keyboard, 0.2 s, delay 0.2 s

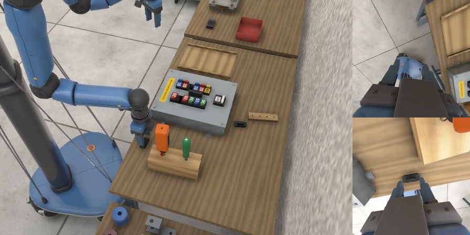R -129 1056 759, 0 100 0, -35 0 -94, 44. L -111 936 1363, 0 100 0, 62 0 -78, 60. Base. Camera 1102, 0 78 63, 100 0 0

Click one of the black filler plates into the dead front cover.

R> f5 x40
